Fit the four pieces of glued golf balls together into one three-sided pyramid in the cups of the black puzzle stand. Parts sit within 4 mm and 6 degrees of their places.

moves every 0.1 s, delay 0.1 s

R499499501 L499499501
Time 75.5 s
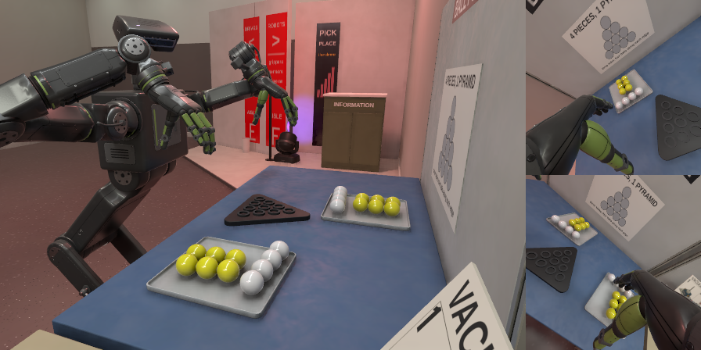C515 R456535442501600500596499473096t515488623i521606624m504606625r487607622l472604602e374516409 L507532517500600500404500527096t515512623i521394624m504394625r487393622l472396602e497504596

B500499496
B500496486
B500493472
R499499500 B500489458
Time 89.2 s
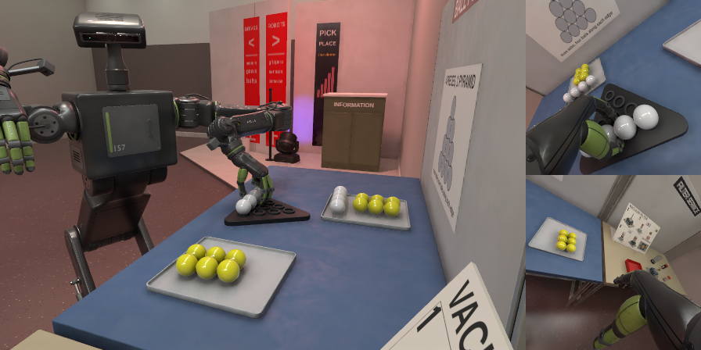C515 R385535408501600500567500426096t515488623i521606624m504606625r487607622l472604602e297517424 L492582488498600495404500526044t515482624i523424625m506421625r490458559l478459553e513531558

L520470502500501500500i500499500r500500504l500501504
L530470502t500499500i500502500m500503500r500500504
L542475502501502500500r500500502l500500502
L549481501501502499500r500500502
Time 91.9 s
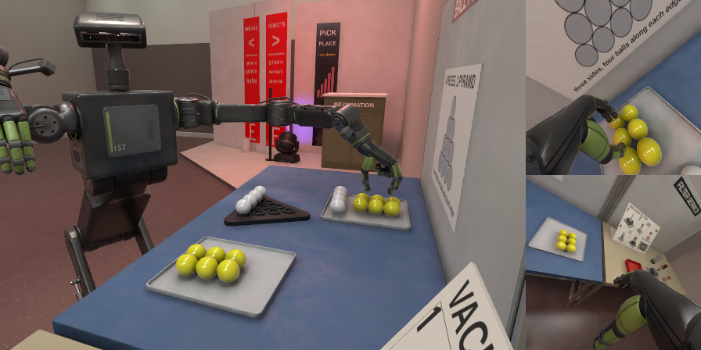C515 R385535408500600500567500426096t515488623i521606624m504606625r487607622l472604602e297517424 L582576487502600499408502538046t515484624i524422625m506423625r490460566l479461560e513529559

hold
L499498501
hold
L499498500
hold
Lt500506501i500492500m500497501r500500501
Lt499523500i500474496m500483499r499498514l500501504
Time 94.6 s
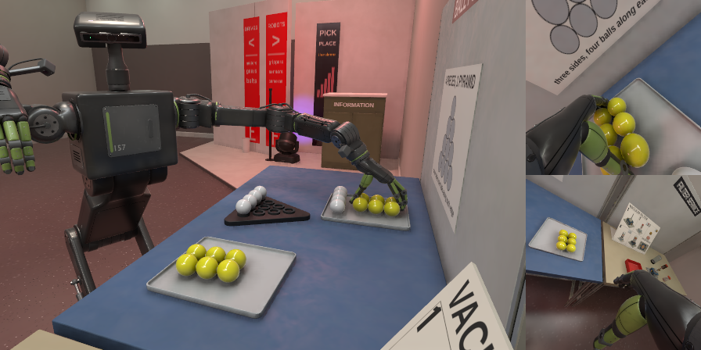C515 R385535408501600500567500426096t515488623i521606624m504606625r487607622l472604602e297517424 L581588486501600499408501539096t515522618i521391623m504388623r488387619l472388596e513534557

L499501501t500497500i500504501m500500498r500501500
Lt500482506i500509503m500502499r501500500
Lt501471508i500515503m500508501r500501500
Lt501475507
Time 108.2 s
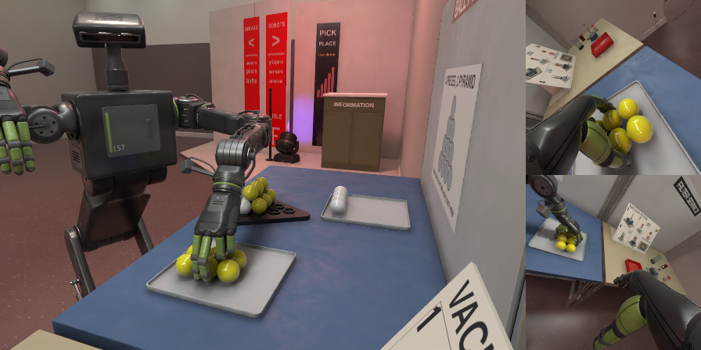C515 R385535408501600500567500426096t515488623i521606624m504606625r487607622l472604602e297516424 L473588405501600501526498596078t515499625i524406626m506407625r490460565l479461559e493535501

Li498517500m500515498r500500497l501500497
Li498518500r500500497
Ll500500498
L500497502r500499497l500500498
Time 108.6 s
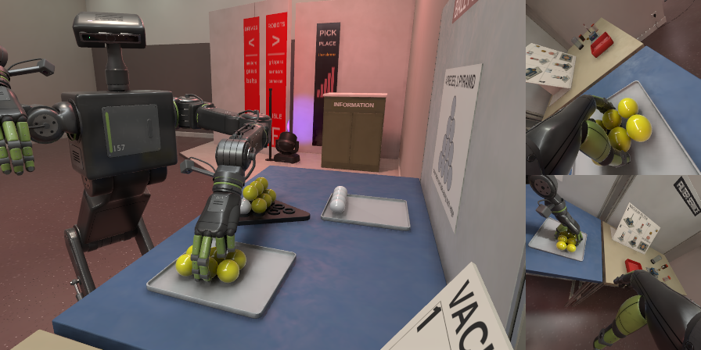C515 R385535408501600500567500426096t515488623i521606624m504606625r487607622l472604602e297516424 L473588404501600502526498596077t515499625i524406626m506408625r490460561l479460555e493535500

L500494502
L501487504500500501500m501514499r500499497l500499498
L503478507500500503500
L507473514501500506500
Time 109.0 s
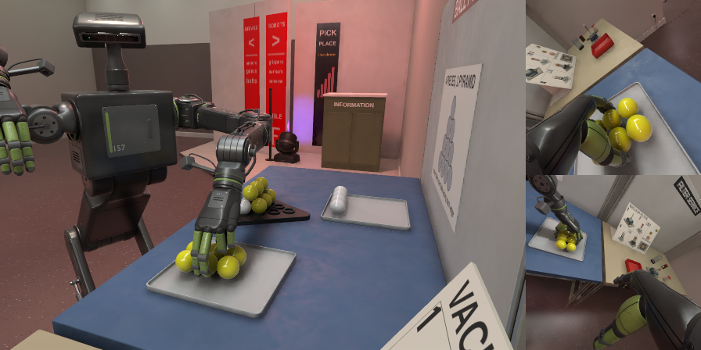C515 R385535408501600500567500426096t515488623i521606624m504606625r487607622l472604602e297516424 L474582406498600502526498596077t515498625i524406626m506407625r490459557l478459553e495533502

L511469522502500509500i498517501r500499499l500499498e513490515
L517470531503501512500e517492522
L521474538504502514500e519496529
L523481544505502515500r500499499
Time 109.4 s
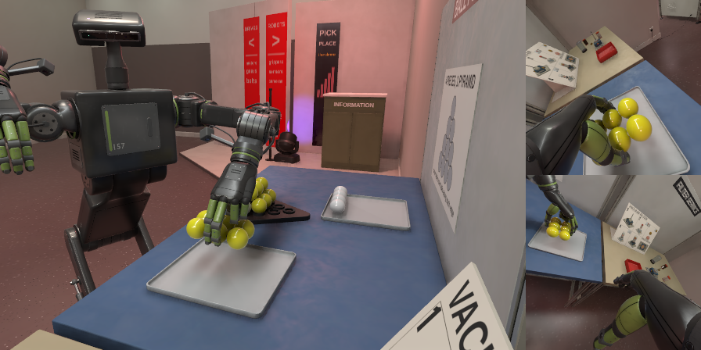C515 R385535408501600500567500426096t515488623i521606624m504606625r487607622l472604602e297516424 L480572418483598506528499596077t515498625i524406626m506407625r490458557l478459551e502530512

L523483546505501516500
L524486547505501517500
L524490548505502517500
L524492548505502516500e510507531
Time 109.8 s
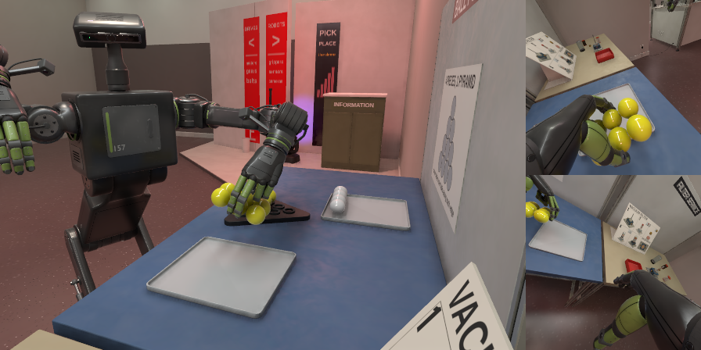C515 R385535408501600500567500426096t515488623i521606624m504606625r487607622l472604602e297517424 L491565441458590514530499595077t515498625i524406626m506407625r490457556l478459551e509534527

L524494548505502516500e508506529
L523496549505502517500e506507529
L522498549505502517500
L521502550505501516500
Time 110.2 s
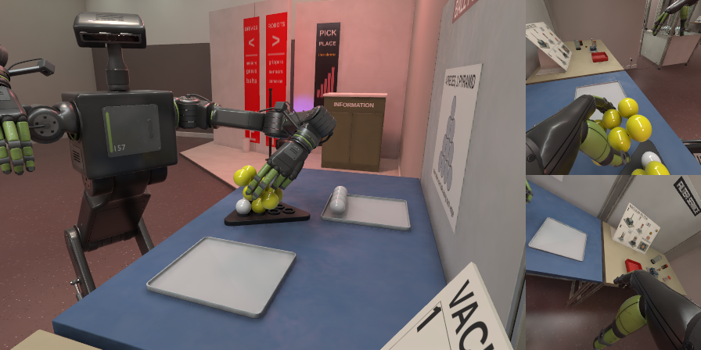C515 R385535408501600500567500426096t515488623i521606624m504606625r487607622l472604602e297517424 L500564462438576521533500595077t515498625i524406626m506407625r490457556l478459551e512537540

L519506549505501516500
L516509545505502514500
L511511538504502512500
L506511528503501510500
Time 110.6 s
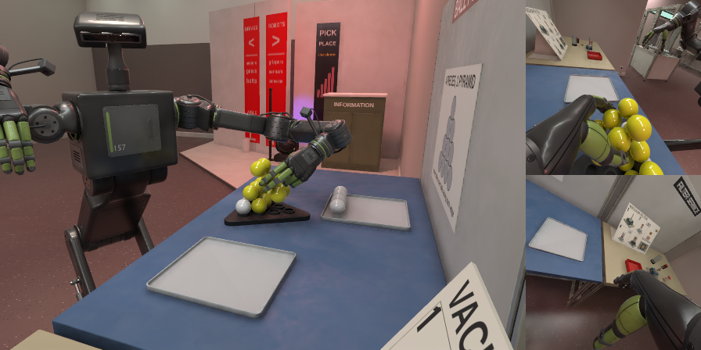C515 R385535408501600500567500426096t515488623i521606624m504606625r487607622l472604602e297517424 L505567478427563526534500594077t514498625i524406626m506407625r490457556l478459551e512542550

L502509518502501506500
L500505510501501503500
L499502504
hold
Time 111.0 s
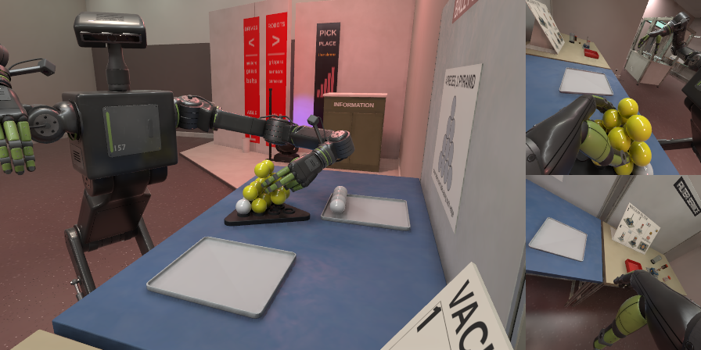C515 R385535408501600500567500426096t515488623i521606624m504606625r487607622l472604602e297517424 L505570483423557528535501594077t514498625i524406626m506407625r490457556l478459551e512544553

hold
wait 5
L499498500
hold
hold
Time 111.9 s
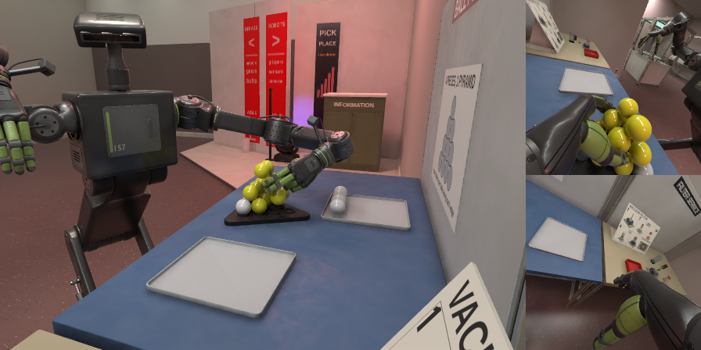C515 R385535408500600500567500426096t515488623i521606624m504606625r487607622l472604602e297517424 L505570483423557528535500594077t514498625i524406626m506407625r490457556l478459551e512544553

hold
L498502502501500499500e501497501
L496507502501501499500e500498502
L494510503501501499500
L493511503501501499500
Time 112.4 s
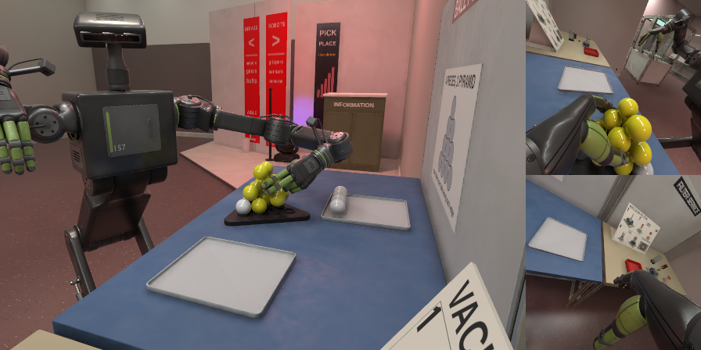C515 R385535408500600500567500426096t515488623i521606624m504606625r487607622l472604602e297517424 L504573484424558530536499593077t514498625i524406626m506407625r490457556l478459551e512544554

L495508503501500499500
L497504501
L498502501
hold
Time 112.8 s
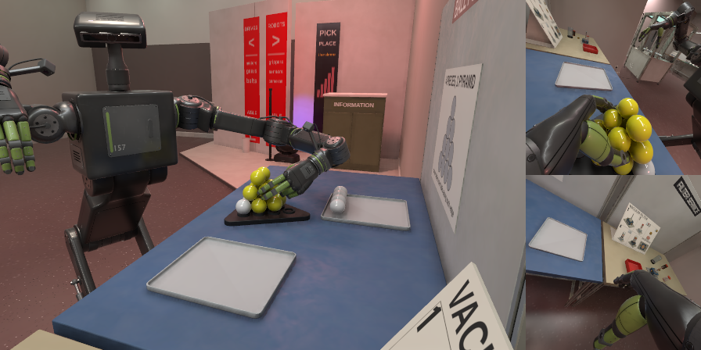C515 R385535408501600500567500426096t515488623i521606624m504606625r487607622l472604602e297517424 L503575484424558529535499594077t514498625i525406626m506407625r490457556l478459551e512545555

Lt504468497i497518500
hold
L498502502t503476500i497513501m500511500
Lt500491501i499504501m500503500
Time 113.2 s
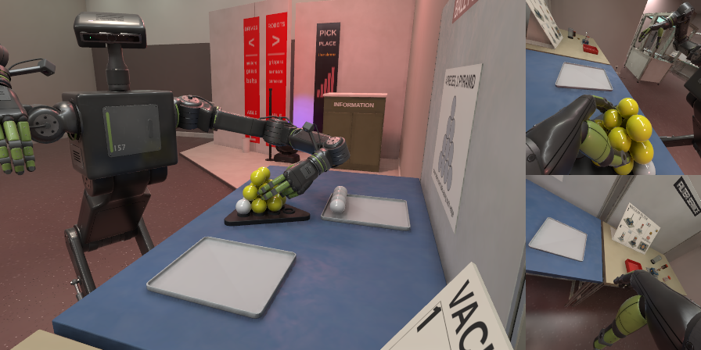C515 R385535408500600500567500426096t515488623i521606624m504606625r487607622l472604602e297517424 L503575484424558529535499594077t515499625i524406626m506407625r490457556l478459551e512545555

L497502502t499501500i500499500m500499500
Lt499502500i500497500m500497500
L499501501t500503500i500494500m500494500
L501499500t502507500i500492500m500488501r500500503l500501504
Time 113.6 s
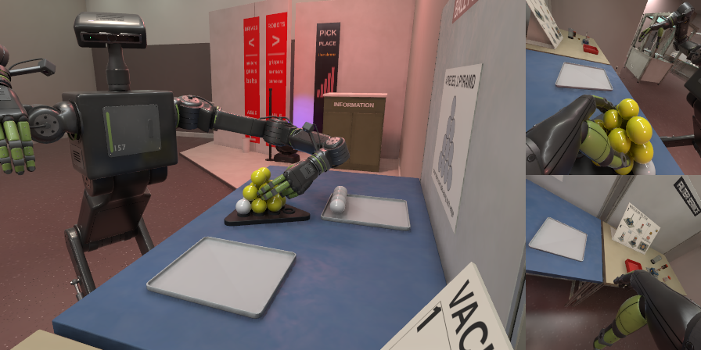C515 R385535408500600500567500426096t515488623i521606624m504606625r487607622l472604602e297517424 L503575484424558529535499594084t514502624i524402626m507404625r490457556l478459551e512545555

L505495498i500496500m499490501r500501503l500501503
L510488497501499498500i499498500m499495501r500502507l501502506
L514481496501496497500t500499500i499501500m499500500r500502508l501501506
L517476497502493496500t500494502i499503501m500504500r500501505l501501504
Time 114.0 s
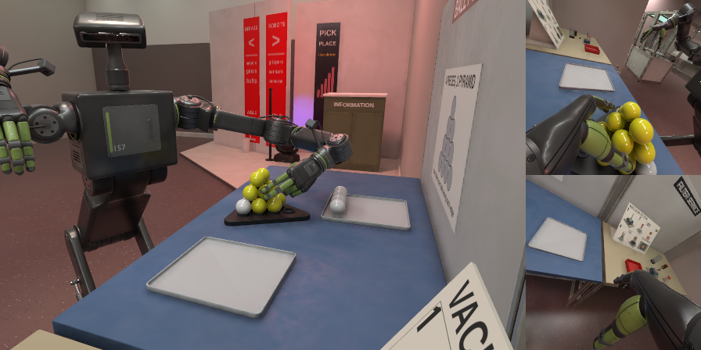C515 R385535408500600500567500426096t515488623i521606624m504606625r487607622l472604602e297517424 L507571482425559528533496594096t515508624i524399626m506395626r490460563l479461557e512543552

L518472497503491494500t500497500i500502500r500500503l500500502
L516471499504488492500m500504500
L514472502504486490500t500498499i500500499m500504500
L515474504504485490500i500503499m500504500
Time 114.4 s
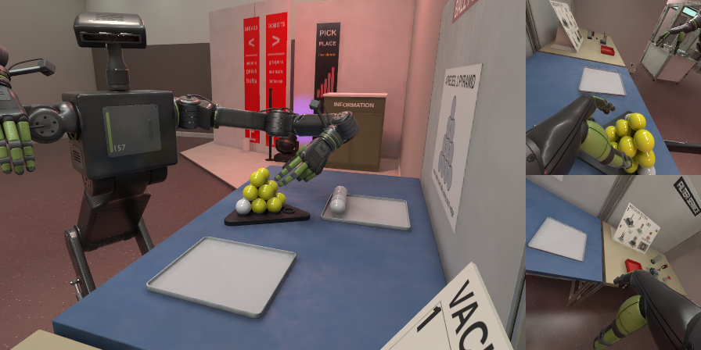C515 R385535408500600500567500426096t515488623i521606624m504606625r487607622l472604602e297517424 L515559481429568518512487598087t515503624i523401626m506401625r490460566l478461559e513536556

L516475504504484490500t500495500m500505500
L518477505505484490500i500504500m500505500
L519479507505485491500t500494500i500505500m500505500e499483515
L520482508504485491500i500505500m500505500e498482514
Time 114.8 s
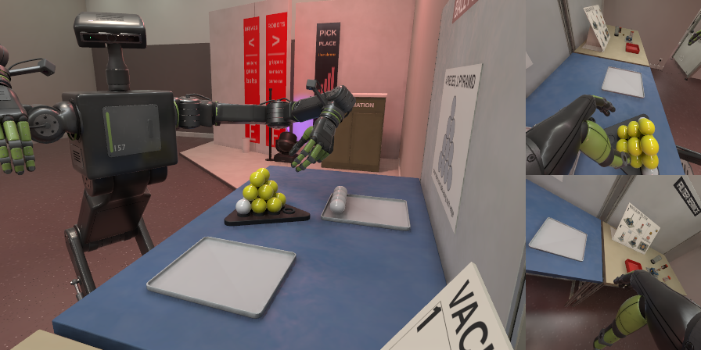C515 R385535408500600500567500426096t515488623i521606624m504606625r487607622l472604602e297517424 L524550483436577507487480597075t515498624i523408625m506407625r490460566l478461559e513528563

L521484509504485490500t500495500i500505500m500505500e498488513
L522487511505485490500t500496500i500505500m500505500e498491511
L523490511505485490500t500495500i500505500m500505500
L524494511505485490500t500495500i500505500m500505500
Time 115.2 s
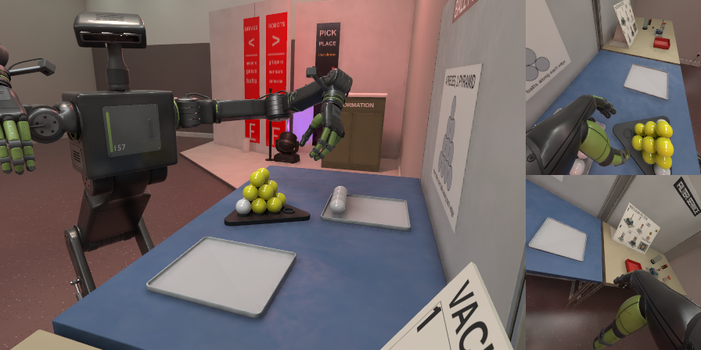C515 R385535408501600500567500426096t515488623i521606624m504606625r487607622l472604602e297516424 L534546487448585499462478590063t515492624i523414625m506413625r490460566l478461559e512524568

L523497512505485490500i500502500m500502500
L522501512504485490500t500486499i500507500m500506499r500500498l501500499
L522505512504485490500t500496500i500505500m500505500r499500500l501500500
L521510512505485490500t499500500i500501500m500502500
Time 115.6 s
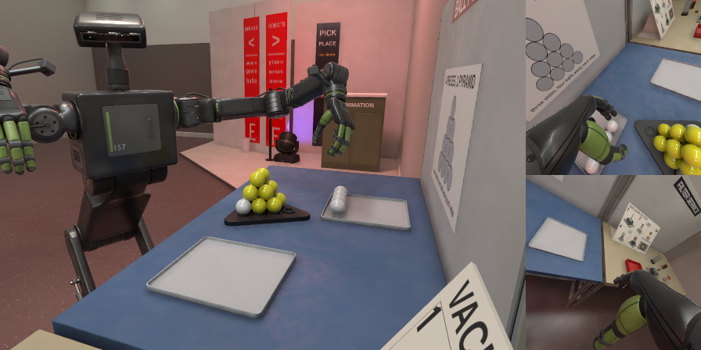C515 R385535408500600500567500426096t515488623i521606624m504606625r487607622l472604602e297517424 L544547491460592495442479578048t515483624i523420625m506419625r490460565l479461559e511522572

L518513511505485490500t500496500i500503500m500504500r500500499l500500499
L516517510505485490500t500501500i501500500m501500500r501500500l500500501
L514520508505485490500t500496500i500503500m500503500l500500501
L511522507504485490500t500503500i500501500m501500500r500500501
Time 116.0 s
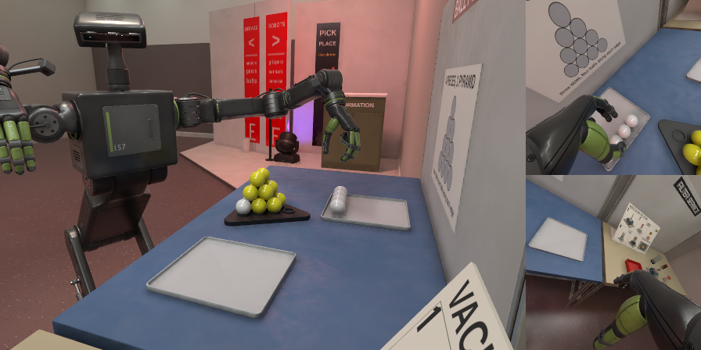C515 R385535408500600500567500426096t515488623i521606624m504606625r487607622l472604602e297517424 L552554495476597495423484561047t515483624i524421625m506421625r491460566l479461559e510524577

L509524506504485490500m500501500
L507526505505484490500i500499500
L504526503505485490500
L502525502504487491500
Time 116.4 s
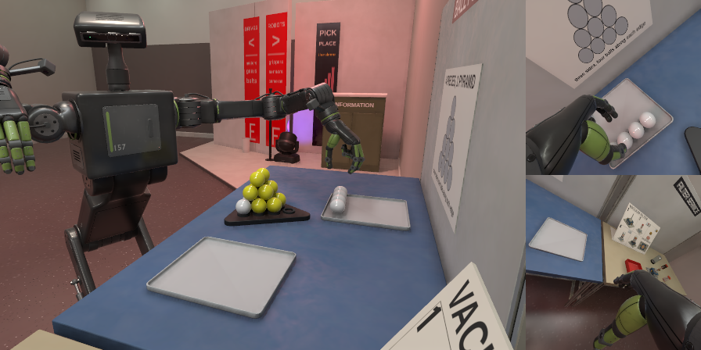C515 R385535408500600500567500426096t515488623i521606624m504606625r487607622l472604602e297517424 L556566497492600497409494541049t515485624i524421625m506422625r490460566l479461560e509526579

Re501500500 L501522502503489493500e501502497
L500516501503492495500
L500510500502495496500
L499505500
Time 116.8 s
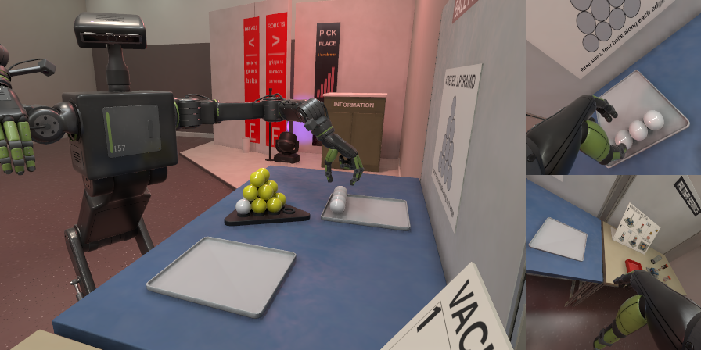C515 R385535408500600500567500426096t515488623i521606624m504606625r487607622l472604602e297517424 L557573498500600501404500529049t515485624i524421625m506422625r490460566l479461560e510527578

L500501501500499500500
L500499501
hold
hold
L499503500
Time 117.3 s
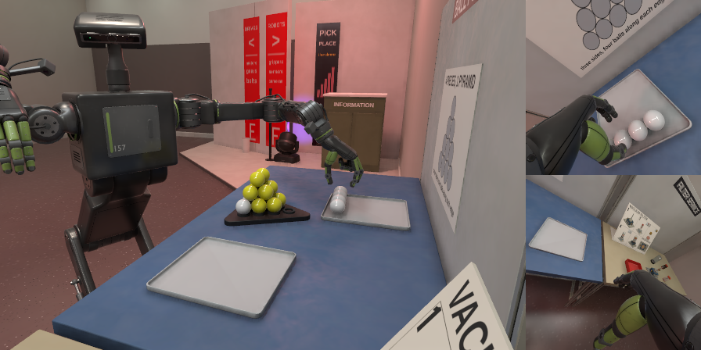C515 R385535408500600500567500426096t515488623i521606624m504606625r487607622l472604602e297517424 L557574498500600501404500529049t515485624i524421625m506422625r490460566l479461560e510527578

L499507500
L498513499500499500500
L498517499
L499520500
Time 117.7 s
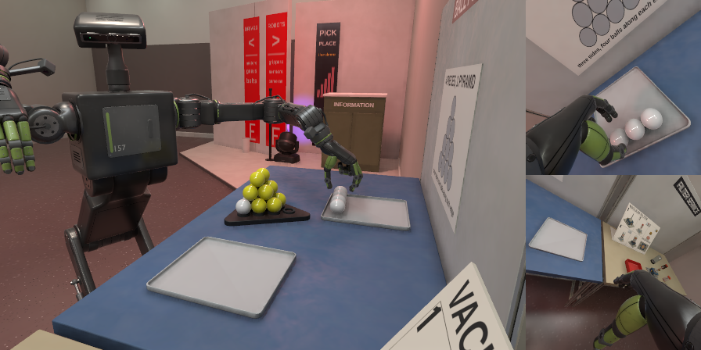C515 R385535408501600500567500426096t515488623i521606624m504606625r487607622l472604602e297517424 L556579497500600501404500528049t515485624i524421625m506422625r490460566l479461560e510529577

L499519500
L500515500
L500509500t500494500i500506500m500506500
L499505501t500488500i500512500m500512500
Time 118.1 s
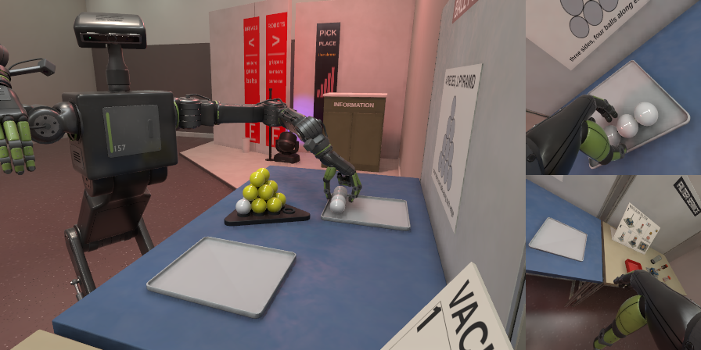C515 R385535408501600500567500426096t515488623i521606624m504606625r487607622l472604602e297517424 L556586497500600501404500528047t515484624i524422625m506423625r490460566l479461560e510531577

Lt500488500i500512500m500512500
L500500500t500490500i500512500m500512500
L500500500t500499499i500501499m500502499
Lt500492498i499502499m500503498r500500498l500500498
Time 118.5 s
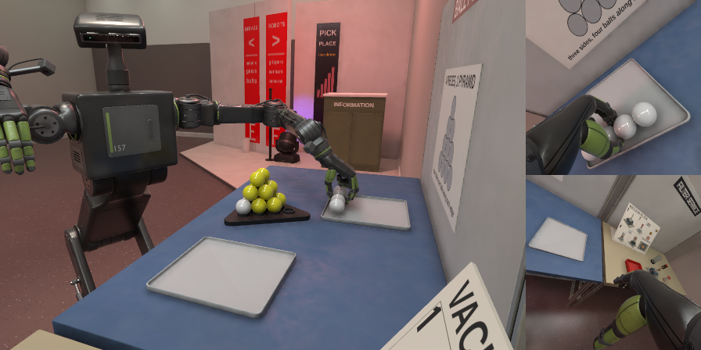C515 R385535408501600500567500426096t515488623i521606624m504606625r487607622l472604602e297517424 L556587497500600501404500528027t515476624i524434625m507434625r490460566l479461560e510531577

Lt501486496i499503498m499504497r500500497l501500497
Lt501487497r500500497
Lt501487497i500508499m499508498r500500497l501499497
Lr500500497
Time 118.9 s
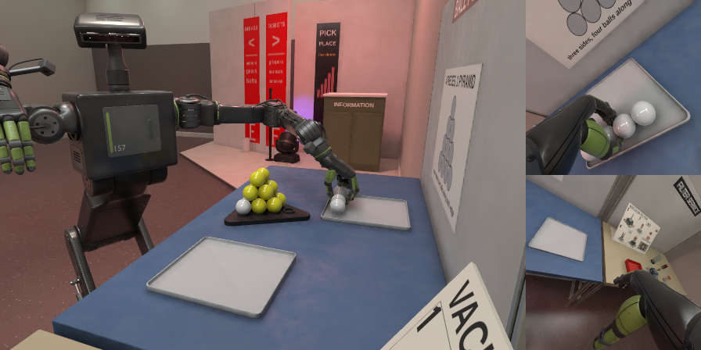C515 R385535408500600500567500426096t515488623i521606624m504606625r487607622l472604602e297517424 L556587497500600501404500528024t516472624i523434625m506434625r490460563l479461556e510531577

L499495500i499508498m500508497r500500497l500500498
L499491500t500487497i499507498r500500497l500500498
L499483500499502501500
L499477500498505503500t500486496i500505498m500506498r500499497l500499498
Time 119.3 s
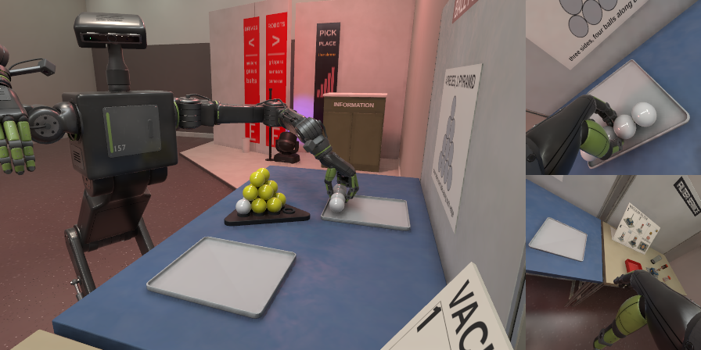C515 R385535408500600500567500426096t515488623i521606624m504606625r487607622l472604602e297517424 L556584497500600500404500529023t515474624i523436625m506435625r490460559l479460554e510531577

L497473500497508505500t501483495i500506498m500507497l500499498
L496472500497510507500t501481494i499508498m499508497
L494474498496513508500t502479493i499509497m499510496r499499499l500499499
Re500500500 L492477496495514509500t502480494l500499499e499492503
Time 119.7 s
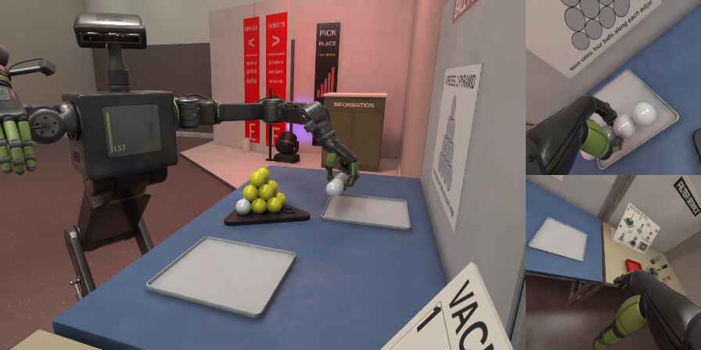C515 R385535408500600500567500426096t515488623i521606624m504606625r487607622l472604602e297517424 L554573496489599496410492543022t515472624i523435625m506434625r490459557l478459552e509528580

L491479495495515510500r499499499
L489480495495515510500r500498499
L487482494495515509500
L486483493495515509500
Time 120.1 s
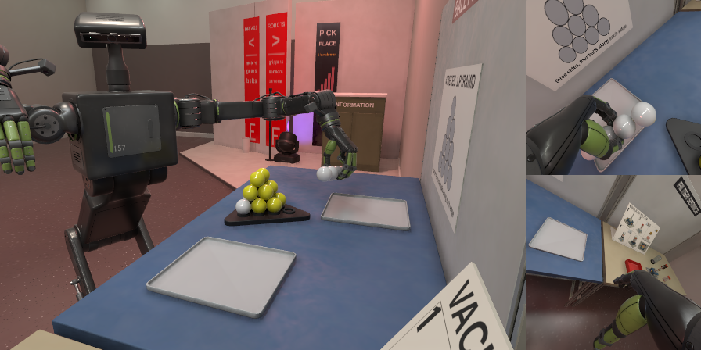C515 R385535408500600500567500426096t515488623i521606624m504606625r487607622l472604602e297517424 L549565494474596493424484563022t515472624i523436625m507435625r490457556l478458551e509526579

L485485492495515510500
L485486492495515510500
L484487492495515509500
L483488492495515509500
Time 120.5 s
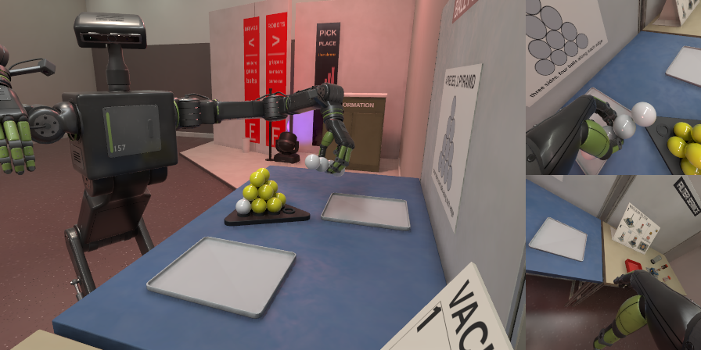C515 R385535408500600500567500426096t515488623i521606624m504606625r487607622l472604602e297517424 L541559490457590495446479581022t515472624i523436625m507435625r490457556l478458551e510526575

L482490492495515510500
L481491491495515510500
L481492491495515510500
L481494491495515509500
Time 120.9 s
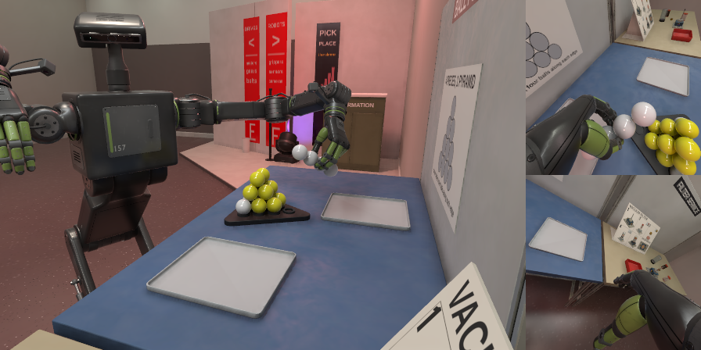C515 R385535408500600500567500426096t515488623i521606624m504606625r487607622l472604602e297517424 L534556487445583499466479592022t515472624i523436625m507435625r490457556l478458551e512527569

L481496491495515509500
L480497491496515510500e503502482
L479498491496515510500
L479500492495515509500
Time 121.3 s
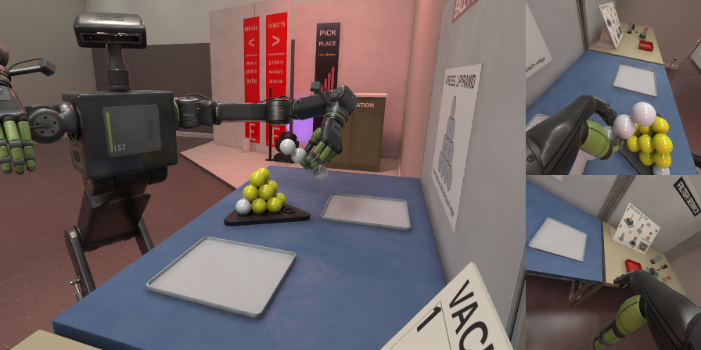C515 R385535408500600500567500426096t515488623i521606624m504606625r487607622l472604602e297517424 L525555483434575507491482598022t515472624i523436625m507435625r490457556l478458551e513529562

L479504493495515510500
L480506493495515510500
L481510494495515509500
L483512496495515509500
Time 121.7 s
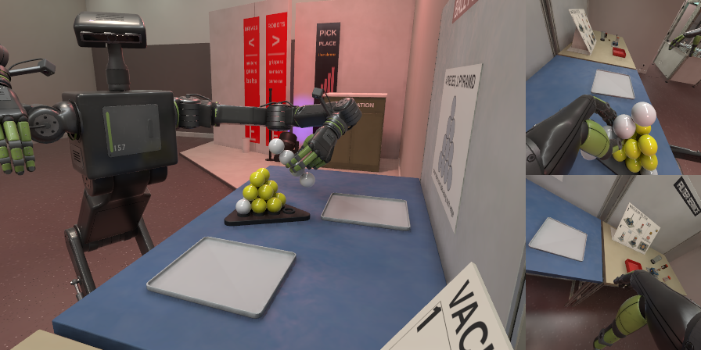C515 R385535408500600500567500426096t515488623i521606624m504606625r487607622l472604602e297517424 L515558480426564520519491598022t515472624i523436625m507435625r490457556l478458551e513534553

L485513497496513508500
L488513498497511507500
L492511500498508505500
L495508501499505503500
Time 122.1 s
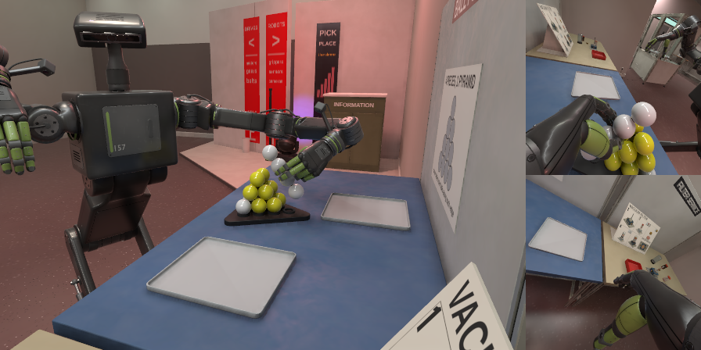C515 R385535408500600500567500426096t515488623i521606624m504606625r487607622l472604602e297517424 L511564479424558528533498594022t515472624i523436625m507435625r490457556l478458551e512539546

L497503501
L498500501499501500500
hold
L500498501500500500500
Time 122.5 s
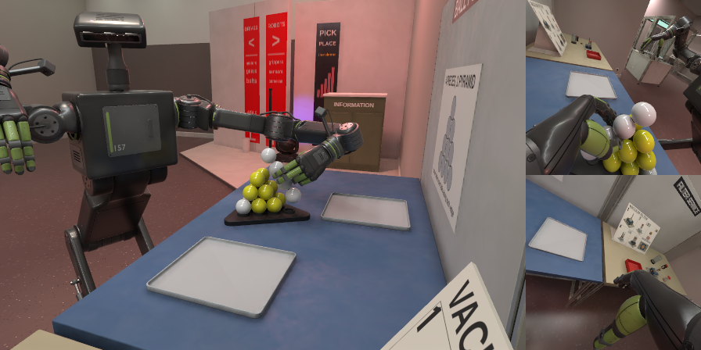C515 R385535408501600500567500426096t515488623i521606624m504606625r487607622l472604602e297517424 L510564479424558529535499594022t515472624i523436625m507435625r490457556l478458551e512540546

hold
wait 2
L498504501
L496509503501499499500
L494512504e500502510
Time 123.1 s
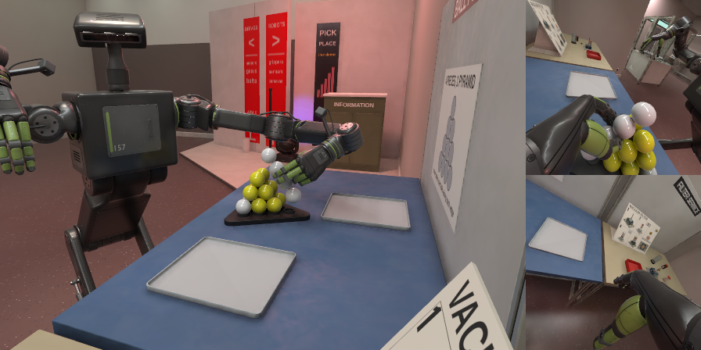C515 R385535408501600500567500426096t515488623i521606624m504606625r487607622l472604602e297517424 L510566479424558529535499594022t515472624i523436624m507435625r490457556l478458551e512541546

L493513504500499498500
L495510503
L497505502
hold
